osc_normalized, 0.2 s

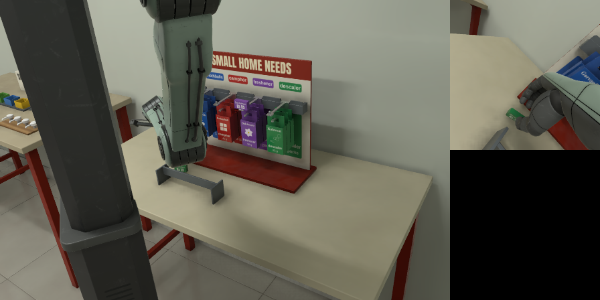R 144 629 824, 0 0 -100, 64 77 0, 32, tips 19 31 148, 31 82 150, 8 82 150, -13 48 79. Base. Camera -78 -659 1522, 26 84 -47, 94 -34 -9

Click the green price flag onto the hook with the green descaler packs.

[0.000, -0.001, -0.023, 0.000, 0.000, 0.000, 0.44, 0.000, 0.000, 0.000, 0.000, 0.000, 0.000, 0.000, 0.000, 0.000, 0.000, 0.000, 0.000, 0.000, 0.000, 0.000]
